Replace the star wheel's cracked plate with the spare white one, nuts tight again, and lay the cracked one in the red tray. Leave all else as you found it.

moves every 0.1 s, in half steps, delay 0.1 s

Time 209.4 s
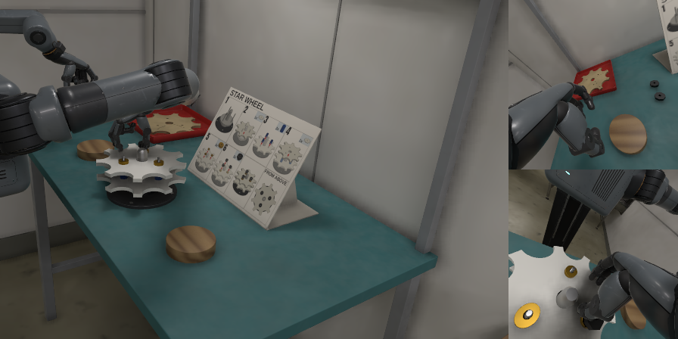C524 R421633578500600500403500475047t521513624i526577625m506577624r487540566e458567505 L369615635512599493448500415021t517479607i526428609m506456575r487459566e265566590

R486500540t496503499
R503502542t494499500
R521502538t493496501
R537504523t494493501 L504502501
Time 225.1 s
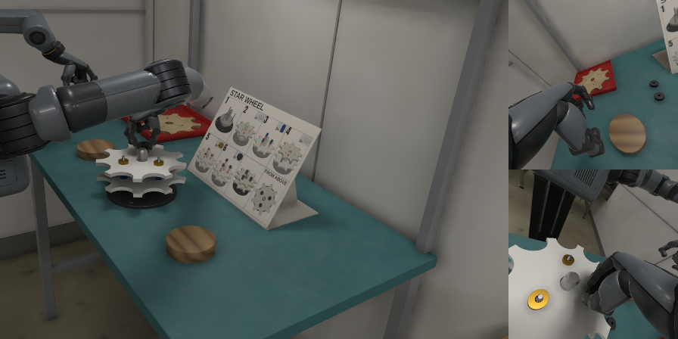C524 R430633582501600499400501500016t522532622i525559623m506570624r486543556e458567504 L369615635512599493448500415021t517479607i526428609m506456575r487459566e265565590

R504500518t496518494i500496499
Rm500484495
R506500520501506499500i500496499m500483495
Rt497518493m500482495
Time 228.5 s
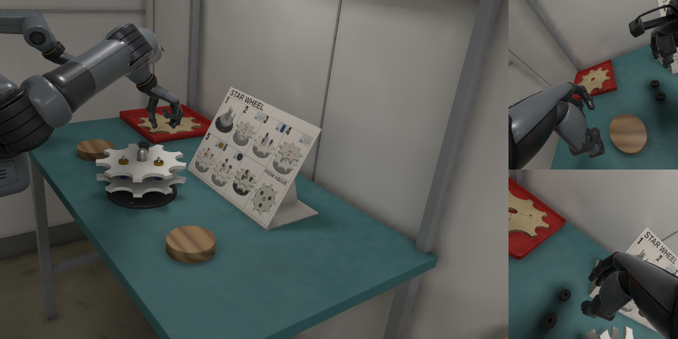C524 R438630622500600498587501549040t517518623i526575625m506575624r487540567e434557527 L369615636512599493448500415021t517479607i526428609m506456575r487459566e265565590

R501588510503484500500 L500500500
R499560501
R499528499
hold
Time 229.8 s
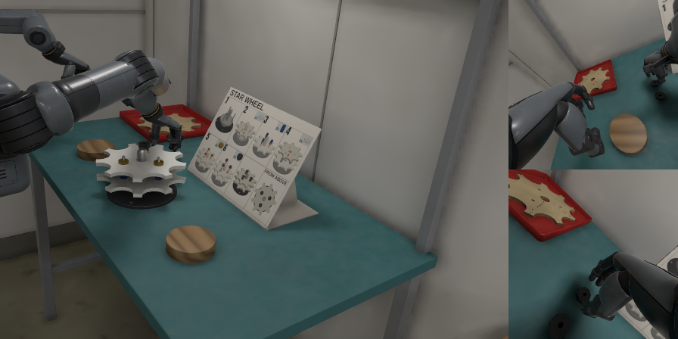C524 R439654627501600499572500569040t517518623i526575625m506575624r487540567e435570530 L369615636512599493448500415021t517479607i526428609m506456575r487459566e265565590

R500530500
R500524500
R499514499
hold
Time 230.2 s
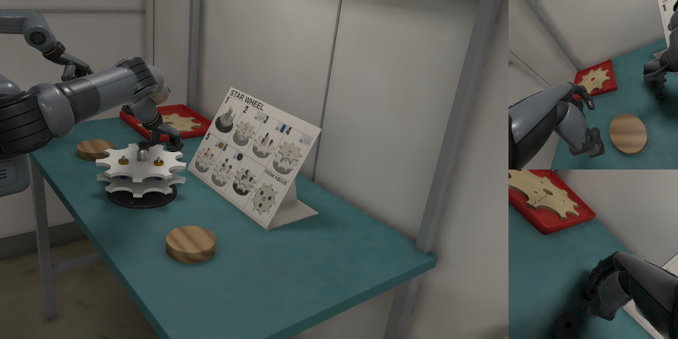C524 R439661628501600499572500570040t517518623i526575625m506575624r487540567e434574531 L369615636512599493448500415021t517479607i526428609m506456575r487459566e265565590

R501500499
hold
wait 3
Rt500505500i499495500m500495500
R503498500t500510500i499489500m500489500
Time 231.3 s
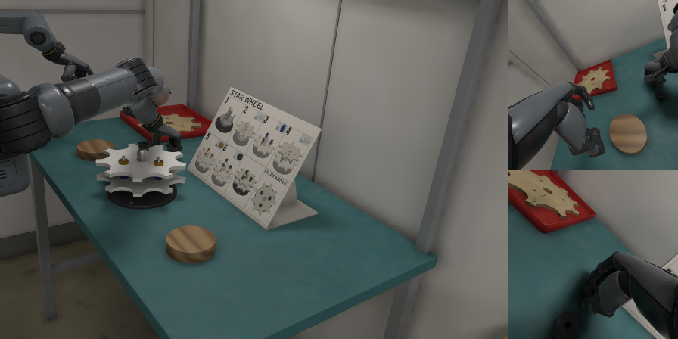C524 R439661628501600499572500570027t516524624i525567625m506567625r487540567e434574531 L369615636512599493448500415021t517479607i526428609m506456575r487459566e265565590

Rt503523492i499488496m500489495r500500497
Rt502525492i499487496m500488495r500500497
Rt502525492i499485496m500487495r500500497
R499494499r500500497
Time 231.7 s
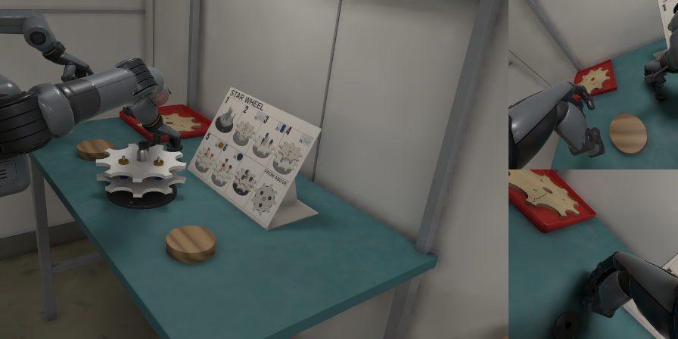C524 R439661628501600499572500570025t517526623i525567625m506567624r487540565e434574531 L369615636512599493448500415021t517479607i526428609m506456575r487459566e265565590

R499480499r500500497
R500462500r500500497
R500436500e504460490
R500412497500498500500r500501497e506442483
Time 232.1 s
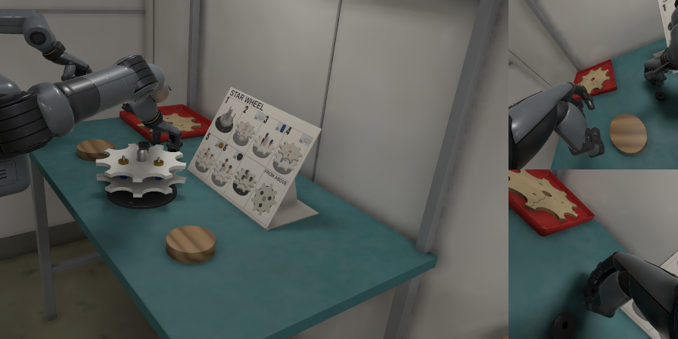C524 R439657627501600499572500570024t516526623i525567625m506567624r487540561e435572530 L369615636512599493448500415021t517479607i526428609m506456575r487459566e265565590

R494396483500492500500
R489392463499486501500
R481410432499476501500r500501499
R472432406499466501500
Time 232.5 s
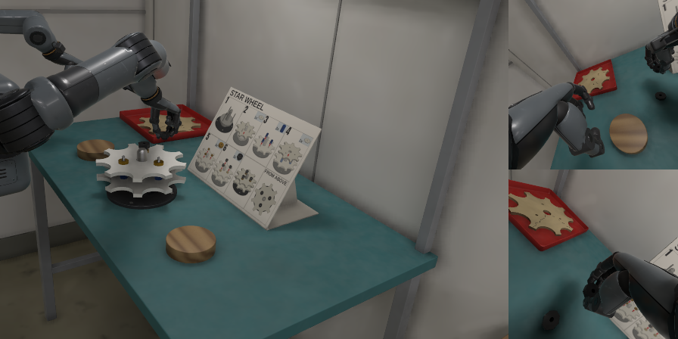C524 R438636624501600500568500574024t516526623i525566625m506567624r487541558e438557524 L369615636512599493448500415021t517479607i526428609m506456575r487459566e265565590

R467456389499460501500
R464470381499456501500t504525492r500501499
R463478377499456501500
R463480380497456503500e538482384
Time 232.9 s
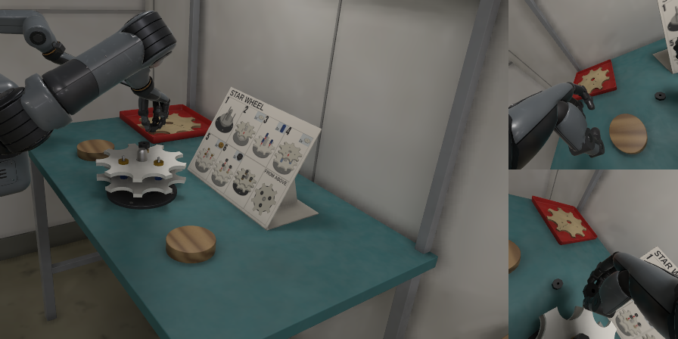C524 R431625601501600500544499590024t516526623i525566625m506567624r487542557e450544502 L369615636512599493448500415021t517479607i526428609m506456575r487459566e265565590

R463482380497456503500e532494384
R463486382497456503500e529508384
R468502397497462500500
R474518416497468500500
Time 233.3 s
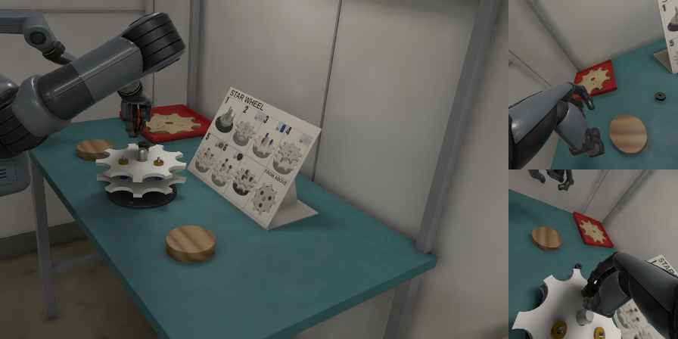C524 R423621575501600501513499599024t517526623i525566625m506566624r486543556e457541476 L369615636512599493448500415021t517479607i526428609m506456575r487459566e265565590

R483530449497480503500
R493532479497492503500
R500522494
R499508499
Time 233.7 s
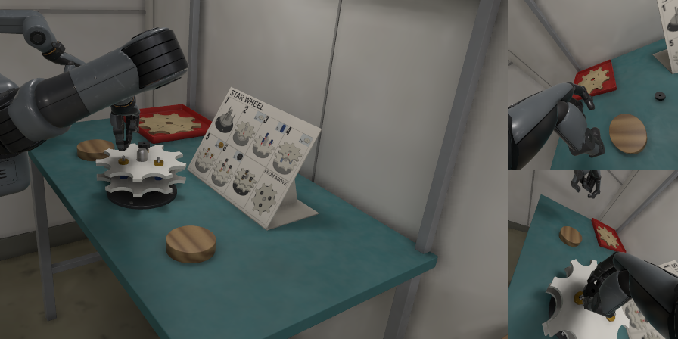C524 R420626563501600500498500600024t517526623i525566625m506566624r486543556e459546466 L369615635512599493448500415021t517479607i526428609m506456575r487459566e265565590

hold
hold
R500500500
hold
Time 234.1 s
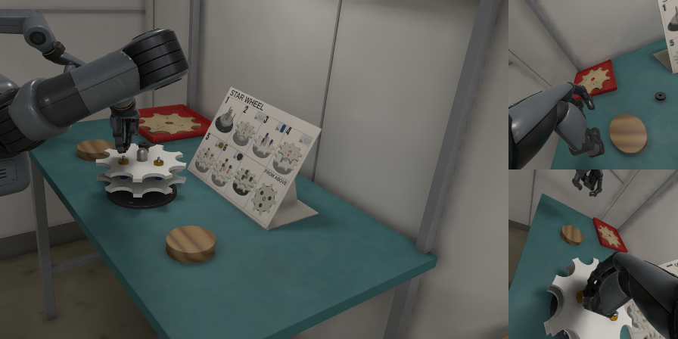C524 R419627563500600499498501600024t517526623i525566625m506566624r486543556e460546467 L369615636512599493448500415021t517479607i526428609m506456575r487459566e265565590

hold
hold
hold
R501506501
R504510504
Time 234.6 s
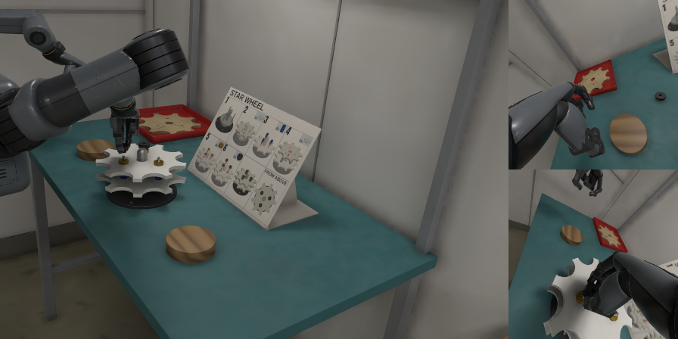C524 R419627563500600499498501600024t517526623i525566625m506566624r486543556e460546467 L369615636512599493448500415021t517479607i526428609m506456575r487459566e265565590

R504512504
R503514503
R500514500t502526492m500488496
R499512499
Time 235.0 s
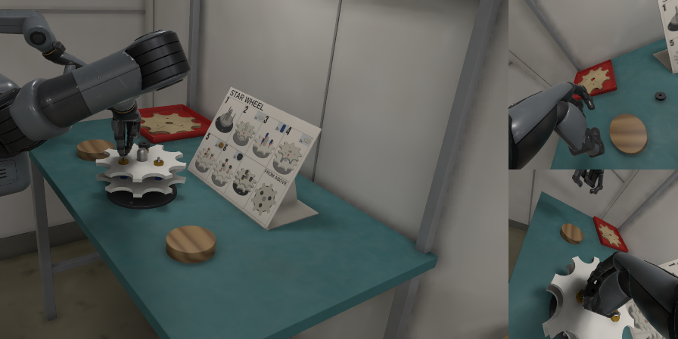C524 R420629564500600499498501600024t517526623i525566625m506566624r486543556e460547468 L369615636512599493448500415021t517479607i526428609m506456575r487459566e265565590

R500512500
R501514501
R501506501501502499500
R501504501501510499500e491488508
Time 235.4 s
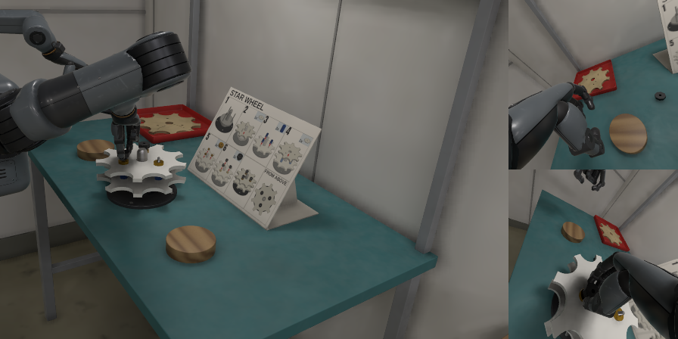C524 R420632563500600499498501600024t516525624i525566625m506566624r486543556e460547469 L369615635512599493448500415021t517479607i526428609m506456575r487459566e265565590

R501504501500534500500
R503504503500562500500
R503504503499582499500
R504502504499594499500
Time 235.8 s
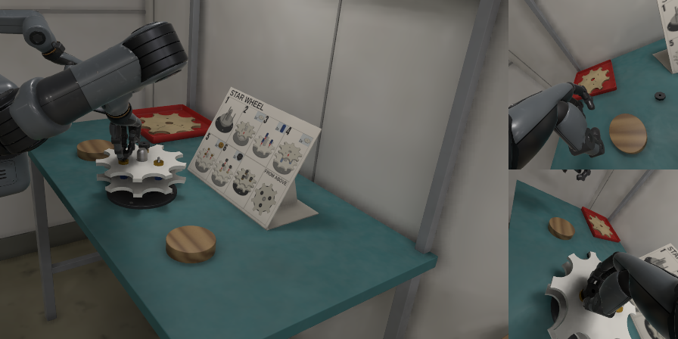C524 R420632563500600500515500599024t516525623i525566625m506566624r486543556e458543474 L369615635512599493448500415021t517479607i526428609m506456575r487459566e265565590

R504502504500600497500e463474596
R506502503500602497500
R504502501500604497500
R504502501500604497500e457504587
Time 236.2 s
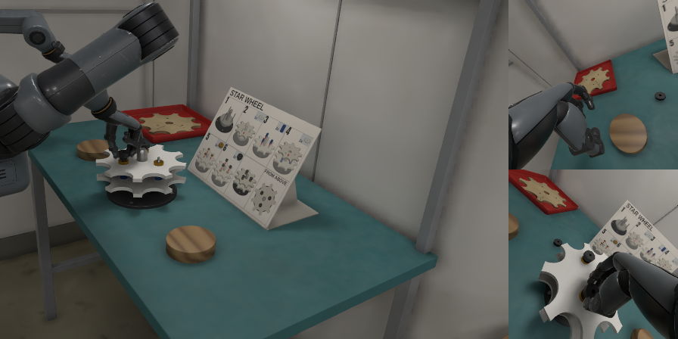C524 R420632564499600499575501566024t515525624i525565625m506566624r486543556e451538492 L368615635512599493448500415021t517479607i526428609m506456575r487459566e265565590

R504502501500604497500t506527491i499488496m500489496
R506502500500604497500
R504502499500602497500
R503500500500600497500
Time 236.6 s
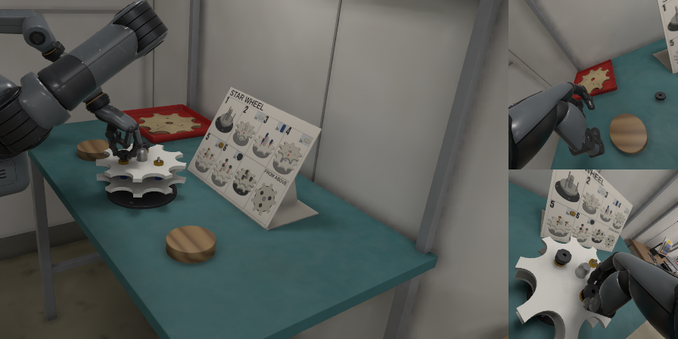C524 R421632564500600500599500485024t515525624i525565625m506566625r486543556e443541508 L368615636512599493448500415021t517479607i526428609m506456575r487459566e265565590

R503500500499586499500e491526531
R503500500500566500500
R503500500500538500500
hold
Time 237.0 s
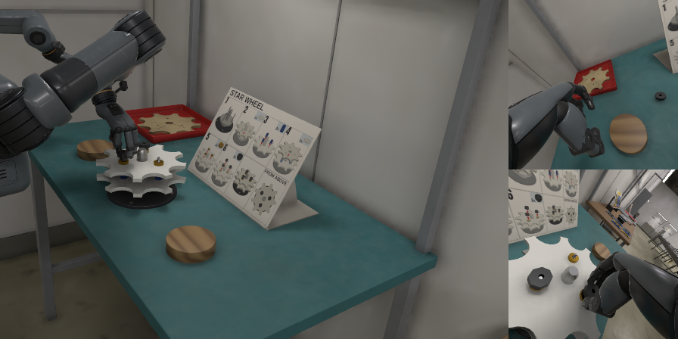C524 R421632563500600500571500429024t516526623i525566625m506566625r486543556e441547515 L369615636512599493448500415021t517479607i526428609m506456575r487459566e265565590

hold
R510500496t504521494i499489497m500490496
R517500492t501508498i500496499m500496499
R530500493t500501500i500501500m500501500
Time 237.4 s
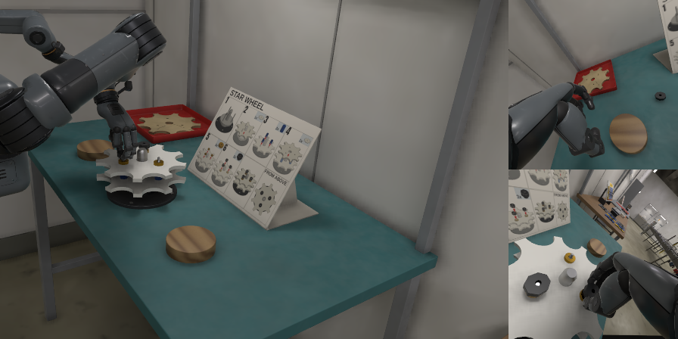C524 R421632563500600500567500425025t516525623i525566625m506566625r486543556e442547515 L368615636512599493448500415021t517479607i526428609m506456575r487459566e265565590

R541500490t500501499i500503500m500503500
R544500482t502503500i500505501m500504501
R538502473t501506499i500504500m500504500
R524502462t499506499i501506500m500506500r500500501
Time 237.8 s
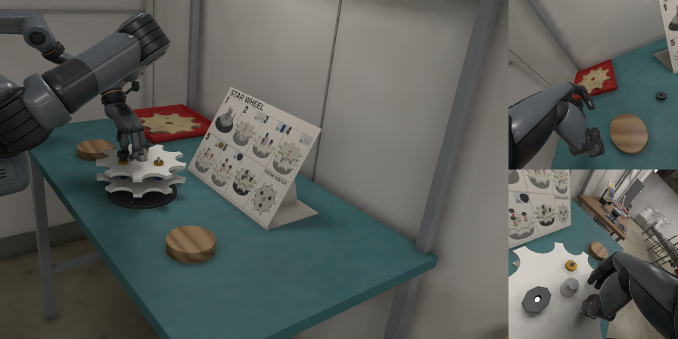C524 R427632562500600500566500425037t517514624i525567625m506568625r486543556e445547511 L368615636512599493448500415021t517479607i526428609m506456575r487459566e265565590

R505500456t498501499i501509500m500509500r500499505
R483498460m500507500
R468498470t497496500r500499505
R460500486t496494500i500501500r500499505
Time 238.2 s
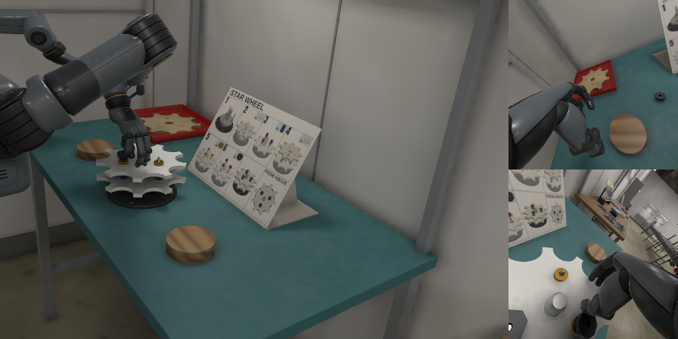C524 R430632555500600500566500425039t519521623i526576625m506576625r487542560e448546506 L369615636512599493448500415021t517479607i526428609m506456575r487459566e265565590

R458500503t496492501r500499505 L496500501
R462500521t497490501e476498530
R474502534t499488501
R495502541t501489501
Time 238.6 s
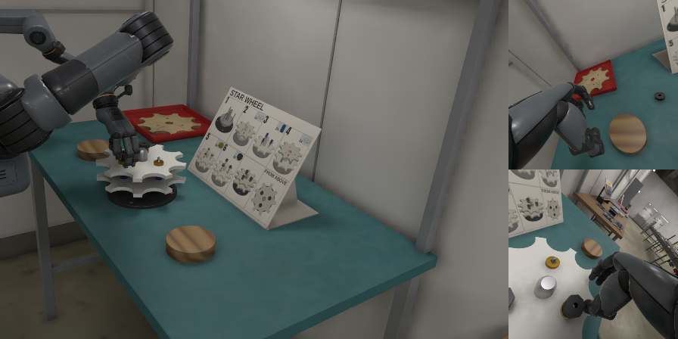C524 R423632553500600500566500425039t515522623i526577625m506577625r487540565e445545509 L369615635512599493448500415021t517479607i526428609m506456575r487459566e265566590

R512500538
R528500526t504497500 L506500500
R537500512t502503500 L504500499
R537500497t502507500
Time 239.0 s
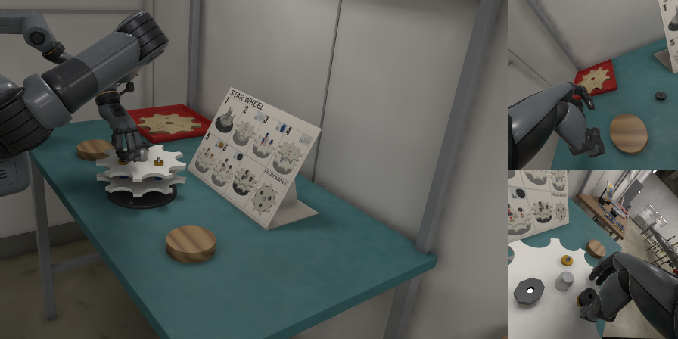C524 R423632561500600499567499425052t515509624i526577625m506577625r487540566e443547513 L368615636512599493448500415021t517479607i526428609m506456575r487459566e265565590

R530500482t501508500
R519500468t501510500
R507500459t500511499
R488500459500500500500t497510499 L501498496
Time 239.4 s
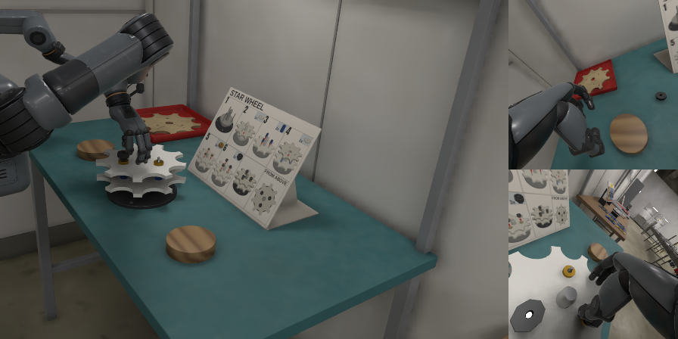C524 R430632560500600500566500425051t519510624i526577625m506577625r487540566e447546509 L368615636512599493448500415021t517479607i526428609m506456575r487459566e265565590

R469500466t494507499 L499498496
R458500483 L496498499
R456500501t495497500
R465502518t496494501
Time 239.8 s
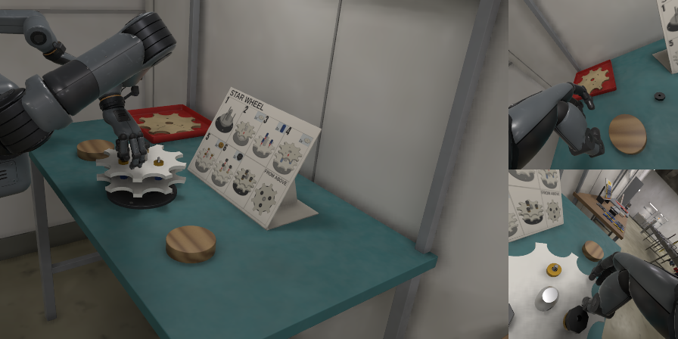C524 R427632553500600500566500425036t519525623i526577625m506577625r487540566e447545506 L369615635512599493448500415021t517479607i526428609m506456575r487459566e265565590

R476502532t498491501
R494502540t500489501
R511502540t503489501
R528502531t506492501
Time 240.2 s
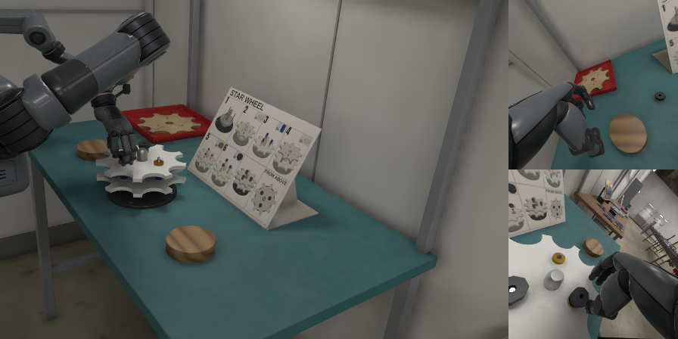C524 R421632556500600499566500425038t511523622i526577625m506577625r487540566e444547512 L369615635512599493448500415021t517479607i526428609m506456575r487459566e265565590

R539502517t508497501e503498497
R542500497t507501501
R534500480t506505500
R517500466t503506500
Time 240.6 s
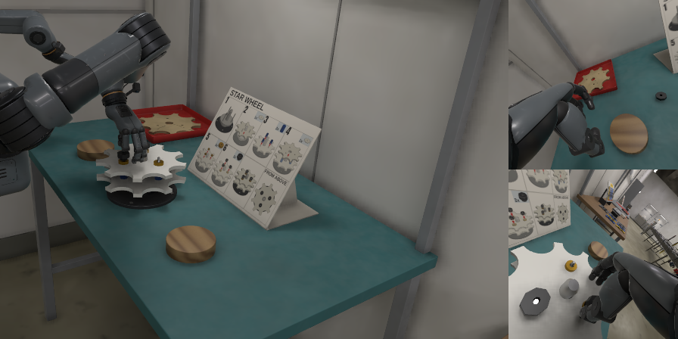C524 R428632562500600500566500425052t517509624i526577625m506577625r487540566e445547512 L368615636512599493448500415021t517479607i526428609m506456575r487459566e265565590

R504500462t501507500
R486500463t498508500
R469500469t496506500
R458500483t494502500
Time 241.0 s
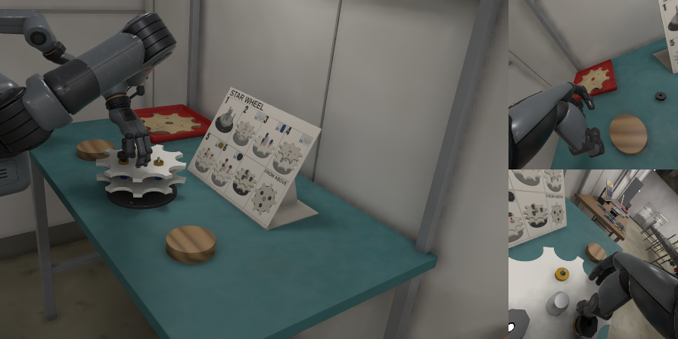C524 R430633555500600500566500425043t524517624i526577625m506577625r487540566e448545506 L369615636512599493448500415021t517479607i526428609m506456575r487459566e265565590

R455500500t492496500
R460500520t492492500
R473502535t494489500 L497502503
R493502544t498488501
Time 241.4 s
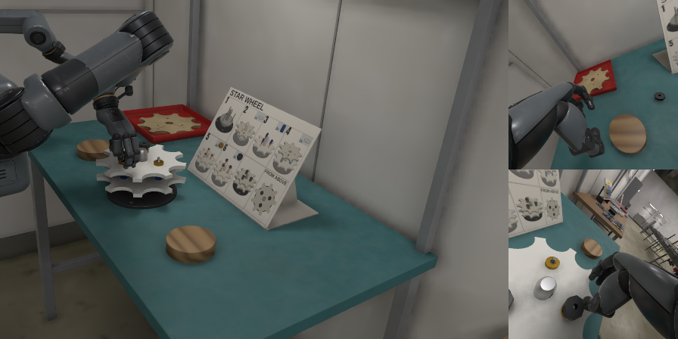C524 R422632553500600500566500425035t516526623i526577625m506577625r487540566e446545509 L369615635512599493448500415021t517479607i526428609m506456575r487459566e265565590

R511502542t501489501
R530502530t504493501
R540502514t506497500 L503500500
R540500497t506501500
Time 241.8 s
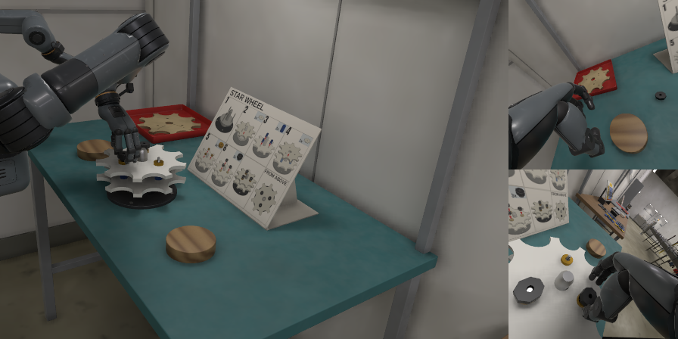C524 R422633561500600499566499425049t511512623i526577625m506577625r487540566e444547513 L368615636512599493448500415021t517479607i526428609m506456575r487459566e265565590

R535500482t506505500
R521500468t504509500e511488475
R507500459t502511500 L503498497
R488500459t498511500
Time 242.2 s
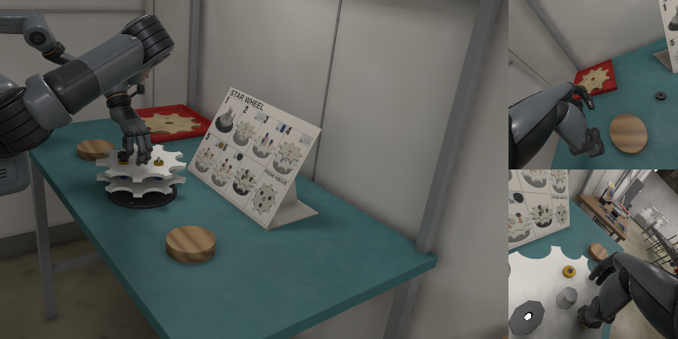C524 R430633560500600500566500425054t519507623i526577625m506577625r487540566e447546509 L368615636512599493448500415021t517479607i526428609m506456575r487459566e265565590

R469500466t495508500 L499498499
R455500483t494503500
R450500501t494499500
R459500521t495495501
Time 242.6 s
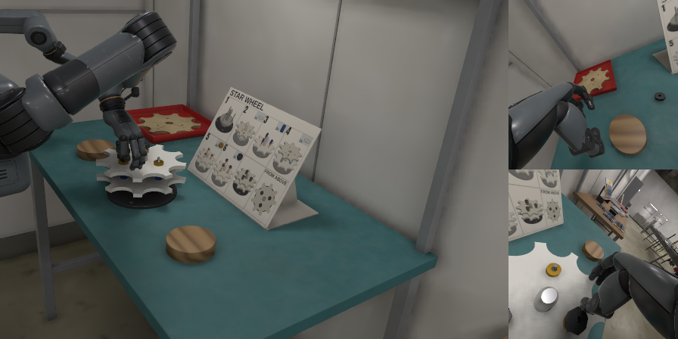C524 R428633552500600500566500425038t521523623i526577625m506577625r487540566e447545506 L369615635512599493448500415021t517479607i526428609m506456575r487459566e265565590

R471500537t496492501 L497502503
R483498539t499491501
R488494534t501491500
R494484520t503493500 L503500500
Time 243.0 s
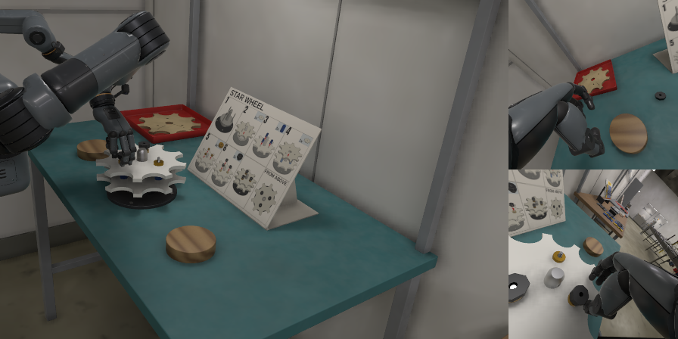C524 R420633558500600500566500425041t513520623i526577625m506577625r487540566e443546512 L368615636512599493448500415021t517479607i526428609m506456575r487459566e265565590

R497474508t502498500
R503478511500496500500t502501500
R508490520500488500500t501503500
R506502517500466500500t501502500
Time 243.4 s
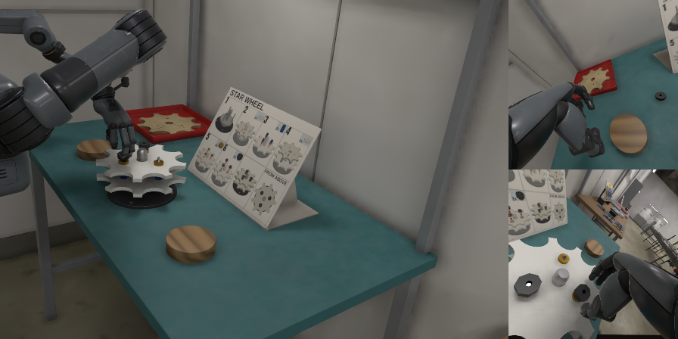C524 R419628561500600500567499426046t516514624i526577625m506577625r487540566e442545513 L369615636512599493448500415021t517479607i526428609m506456575r487459566e265565590

R501506507500440500500e494480489
R499502501500418500500
R499494499501406501500
R499494499501400501500
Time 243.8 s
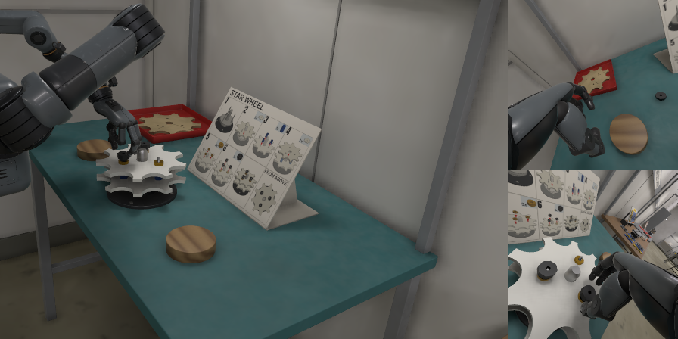C524 R420629564500600499587499451045t517516624i526577625m506577625r487540566e441542511 L369615636512599493448500415021t517479607i526428609m506456575r487459566e265565590

R500496497500398500500e526476435
R500500497499398501500
R499500499499398501500 L500500500
R499504499501398501500e543508407
